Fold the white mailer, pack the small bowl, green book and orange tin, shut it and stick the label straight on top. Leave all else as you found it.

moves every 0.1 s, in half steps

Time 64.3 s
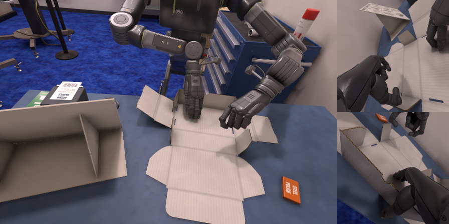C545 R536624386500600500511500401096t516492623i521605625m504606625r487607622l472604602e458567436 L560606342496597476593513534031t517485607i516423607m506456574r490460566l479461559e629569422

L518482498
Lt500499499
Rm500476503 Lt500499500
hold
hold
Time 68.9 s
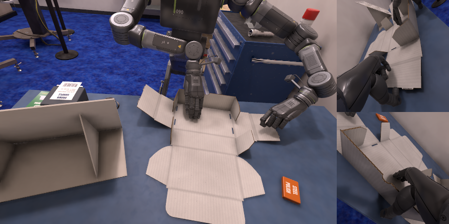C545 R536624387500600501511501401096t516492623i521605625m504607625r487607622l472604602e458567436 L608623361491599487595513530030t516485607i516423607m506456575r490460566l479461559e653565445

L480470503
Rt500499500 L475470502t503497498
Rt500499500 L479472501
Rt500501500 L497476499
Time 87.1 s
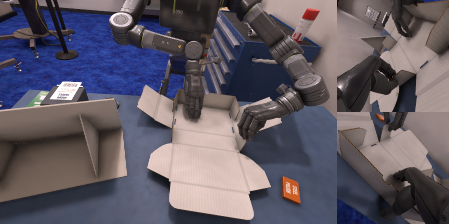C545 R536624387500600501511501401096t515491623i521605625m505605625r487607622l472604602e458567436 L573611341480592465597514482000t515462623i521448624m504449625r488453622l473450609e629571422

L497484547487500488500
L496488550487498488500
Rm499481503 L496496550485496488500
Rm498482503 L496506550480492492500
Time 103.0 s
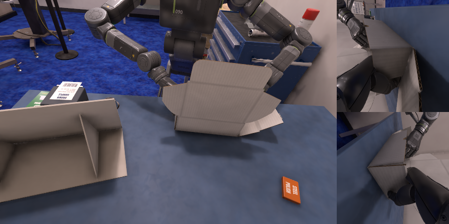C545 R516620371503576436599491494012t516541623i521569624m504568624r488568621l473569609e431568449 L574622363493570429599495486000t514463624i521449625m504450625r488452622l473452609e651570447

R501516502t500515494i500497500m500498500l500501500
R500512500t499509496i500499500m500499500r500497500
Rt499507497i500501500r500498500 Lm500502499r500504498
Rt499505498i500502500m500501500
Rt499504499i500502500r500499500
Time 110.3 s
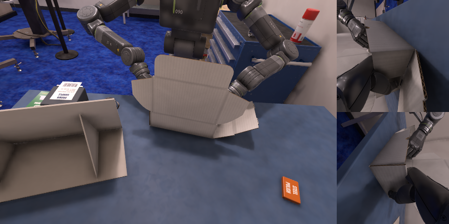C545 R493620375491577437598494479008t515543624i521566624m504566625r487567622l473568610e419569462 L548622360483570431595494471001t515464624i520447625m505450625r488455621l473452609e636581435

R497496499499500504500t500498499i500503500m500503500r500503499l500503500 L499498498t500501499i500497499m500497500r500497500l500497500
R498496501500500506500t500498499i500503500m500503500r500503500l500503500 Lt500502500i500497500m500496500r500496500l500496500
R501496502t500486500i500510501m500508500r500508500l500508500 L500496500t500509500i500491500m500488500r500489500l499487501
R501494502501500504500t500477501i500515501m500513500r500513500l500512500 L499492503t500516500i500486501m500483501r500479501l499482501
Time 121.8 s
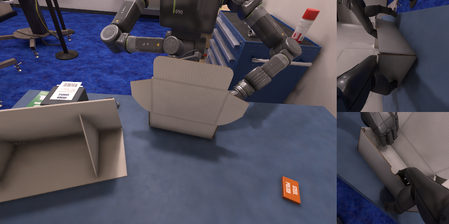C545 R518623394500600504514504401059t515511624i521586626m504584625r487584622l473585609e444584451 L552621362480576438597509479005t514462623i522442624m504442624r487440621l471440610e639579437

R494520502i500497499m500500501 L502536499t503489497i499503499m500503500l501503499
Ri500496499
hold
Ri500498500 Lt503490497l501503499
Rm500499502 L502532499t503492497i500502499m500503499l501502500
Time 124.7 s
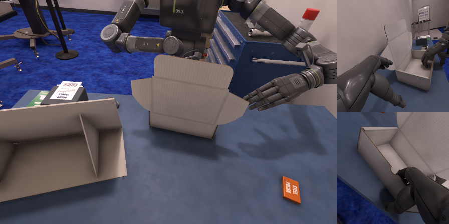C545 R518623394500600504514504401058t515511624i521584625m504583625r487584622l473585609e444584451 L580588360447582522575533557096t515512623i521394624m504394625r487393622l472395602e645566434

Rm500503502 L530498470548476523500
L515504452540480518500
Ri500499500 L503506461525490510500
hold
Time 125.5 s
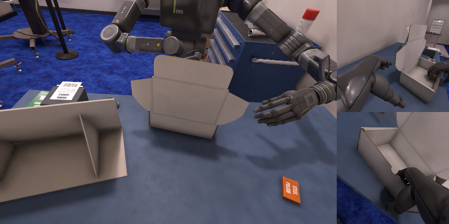C545 R518623394500600504514504401058t515511624i521584626m504583625r487584622l473585609e443584452 L579590349435568533564525573096t515512623i521394624m504394625r487393622l472395602e637567427

Ri499498499m500503501 L428526457
L433516490
L458506506
L486500509498500501500
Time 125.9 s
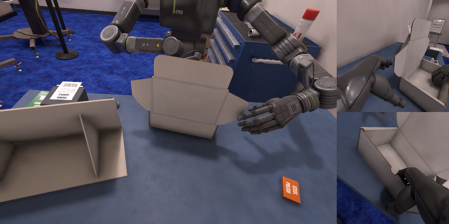C545 R518623393500600504514504401057t515511624i521583625m504582625r487584622l473585609e444584451 L569594346435568534564525573096t515512623i521394624m504394625r487393622l472395602e629569422

Ri500499501m500504502 L508498523
Ri500498501m500504502 L516498541
L513498555
L501498557
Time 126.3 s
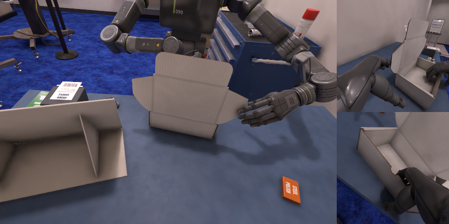C545 R518623393500600504514504401057t515511624i521583625m504583625r487584622l473585609e443584451 L571594355435568533564526573096t515512623i521394624m504394625r487393622l472395602e637570428

L487498555
Rm500505502 L476496553
L464496549e526492527
L455498541i502502501
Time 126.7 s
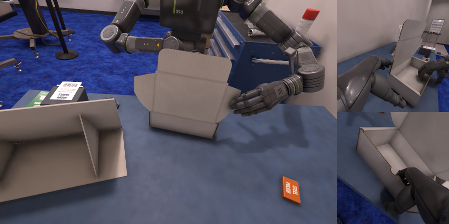C545 R518623394500600504514504401057t515511624i521583625m504582625r487584622l473585609e443584452 L567593365435568533563526573096t515512623i519393624m504394625r487393622l472395602e644570436

L449500530i503502501
L445500519
L444500509i504502501
Rm500506502 L449500501
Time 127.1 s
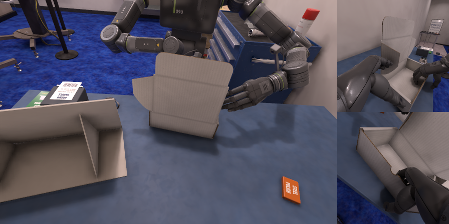C545 R518623394500600504514504401057t515511624i521583625m504582625r487584622l473585609e443584452 L556593369435568533563526573096t515512623i521396625m504394625r487393622l472395602e643571436

L467500497
Ri500498500m499506502 L490500497i501499500
L523500498i501498499
L548500498i500497499
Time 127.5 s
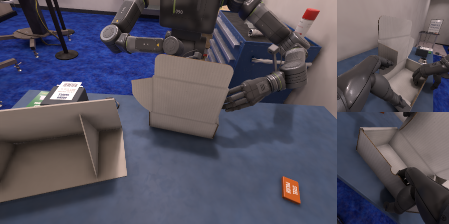C545 R518623394500600504514504401057t515511624i521583625m504583625r487584622l473585609e444584452 L557593369435568533564526573096t515512623i523398626m504394625r487393622l472395602e642571435

L561498487
L557500476i499495498
L546500463i499497499
Ri501498500 L532500459i499499500
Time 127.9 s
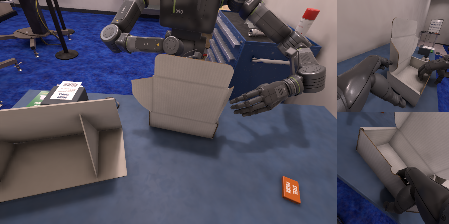C545 R518623394500600504514504401057t515511624i521583625m504583625r487584622l473585609e444584452 L569593363435568533564526573096t515512623i522394624m504394625r487393622l472395602e643570436

Rm500507502 L516500473e490494482
L505498490
Rm499507502
hold
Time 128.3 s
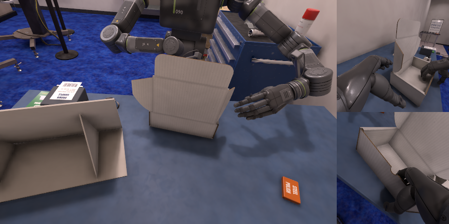C545 R518623394500600504514504401057t515511624i521583625m504583625r487584622l473585609e443584451 L570593361435568533564526573096t515512623i521394624m504394625r487393622l472395602e642570433

Rm499507502
hold
L497500499
hold
Ri500497501
hold
Rm499508502
R493506505t500496500i500501500m499512501r500503500l500504500 L504498505499498496500t500492501i500508501m500504500r500504500l500503502
R493464505t500491500i500508500m498519500r500509500l500506499 L527494522497496486500t500486501i500514501m500509500r500510500l501507504
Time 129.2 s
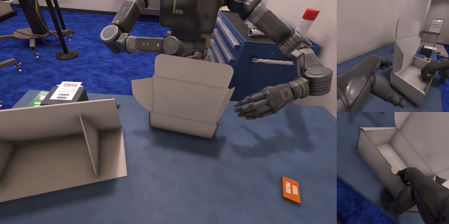C545 R518623394500600505514505401059t515510624i521584626m504584626r487585622l473587609e443584451 L571593361435569533564525573096t515510624i521396625m504395625r487394622l472396603e643569434

R494416502t500486500i500515499m498525499r500514500l500509498 L532490542495492472500t500485501i500515501m500512500r500512500l501509505
R501382502t501484499i500517499m500516498r501513500l500511496e502446463 L494490561488488453500t500488500i500513500m500512500r500512500l500509504
R488390508t501486499i500511499m501506499r501511500l499511495 L450496575486486441500t500494500i500505500m500512500r500512500l500511503
R450418522i500507499m502500500r500508500l499508496 L431498575483486440500t500494500i500505500m500510500r500510500l500505502
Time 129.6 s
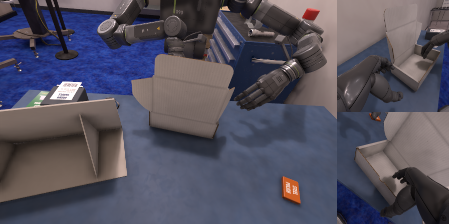C545 R517606394499600506514506401096t515494624i521601625m503608625r488599622l473598606e443575446 L573593370453585525564513576068t515494624i521413625m504409625r487408622l473408608e653558441

R416444532m501498500r500506500 L425500571483486440500i500503500m500505500r500505500l500503500
R392464536 L423504565483484438500t500496500m499500500r500502500l499501499
R382474531501498496500 L420508556483482440500t501487499i499507500m500502500r500501500e424522414
R389480511497492473500 L406518539487486462500t500498500i500502500m500501500e406534412
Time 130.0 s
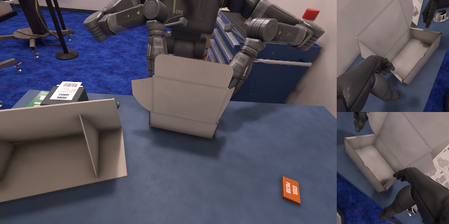C545 R499595400500600507514507401096t515488623i521606624m504607625r488607622l472604602e425572456 L559595384493599511557496582058t515489624i521417625m504415625r487416622l473415609e644558430

R403482489493486449500 L393532527t500503500i500499500m500502500
R410480472490484436500 L411560518
R413478463489484432500 L444582509
R417480457489486432500 L478596503
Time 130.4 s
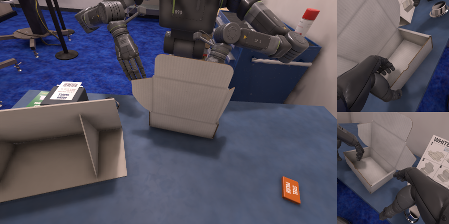C545 R478590396540592503526492404096t515488623i521606624m504607625r488607622l472604602e410573479 L539607389504600507553493585056t515489624i521417625m504417625r487416622l472415609e628568421

R421484449488488434500 L494596502
R435496429490490448500 L503574501
R455510414492492465500 L503544501
R489520408495496480500 L503530501
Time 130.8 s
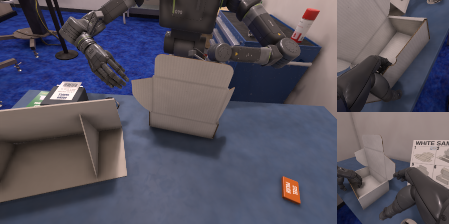C545 R465589382571570502527475407096t515488623i521606624m504607625r488607622l472604602e414580478 L538623389504600507553493585057t515489624i521417625m504417625r487416622l472415609e627575424

R522526416 L503526501
R549524440 L504524505501500497500
R558516471 Li500496501m501497501e497500499
R540508511 Lm501496501
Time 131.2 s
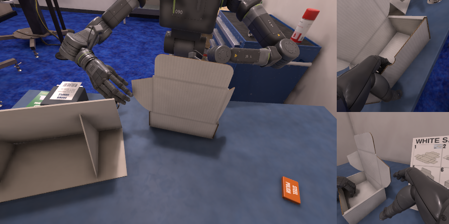C545 R472593369573568502527474407096t515488623i521606624m504607625r488607622l472604602e424581466 L538624388502600504553496585054t515489624i521420625m504419625r487416622l472415609e627576424

R516502541e475506538 Li500495501
R512500553 Lm500496501
R520498552 Li500494501m500496501
R533498546 Li501494501m500496501
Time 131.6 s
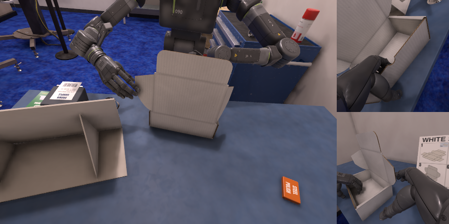C545 R476593379573568501526474407096t515488623i520606624m504607625r488607622l472604602e419583474 L538624389502600503553496585055t515489624i520420625m504418625r487416622l472415609e628575424

R543498538 Li501493501
R552500528 Lm500495501
R557498516i503499501 Li501492500
R558500503 L505522502
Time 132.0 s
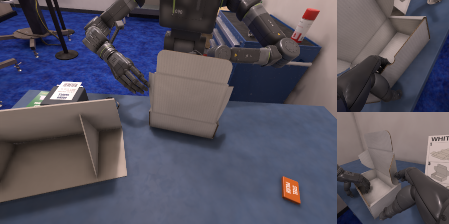C545 R485593385573568501526474407096t515488623i519606624m504607625r488607622l472604602e418584478 L538623389502600503553496585056t515489624i521419625m504417625r487416622l472415609e628575424

R557500493
R554500483i504500500 Li501492501m500496502
R543500479 Li501491501
R526500483i502503499
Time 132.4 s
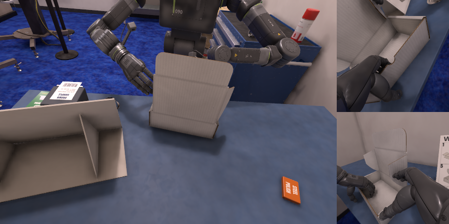C545 R495593383573568501526474407096t515488623i522602626m504607625r488607622l472604602e422586473 L538623389502600503553496585056t515489624i521419625m504417625r487416622l472415609e628575424

R506500494
R477500508i501506498m500500501 Li502491500m499496501
R453500516i500505498 Li502490500
R438500511i500505498
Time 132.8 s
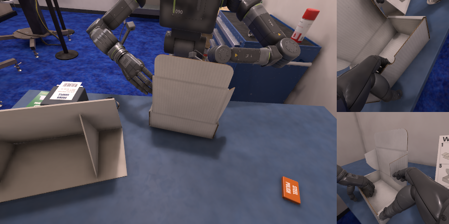C545 R494593384573568501526474407096t515488623i523605625m504607625r488607622l472604602e420586475 L538623389502600503553496585056t515489624i521419625m505417625r487416622l472415609e628575424

R434500498i499504499
R440502485
R451502475i499500500 Li502490500
R472500480 Lm498497502
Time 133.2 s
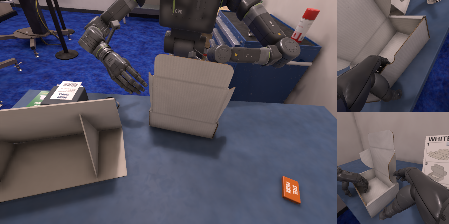C545 R481593384573568501526474407096t515488623i522608623m504606626r488607622l472604602e418584477 L538623389502600503553496585057t515489624i521418625m505416625r487416622l472415609e628575424

Ri499498501 Li502489500
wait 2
Li501491500
hold
R500502494
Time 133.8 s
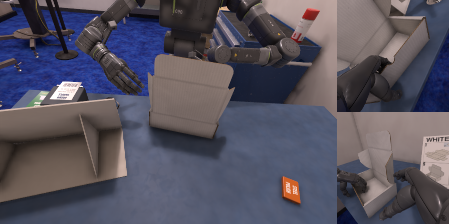C545 R478593382573568502526474407096t515488623i521606624m504606626r488607622l472604602e418584477 L538623389502600503553496585058t515489624i522415626m504417625r487416622l472415609e628575424

R499504492 Li500493500
hold
Li500494500
Li500495500m500495501
hold
R493492498t500503501i500497501m500497500r500496500l500498501
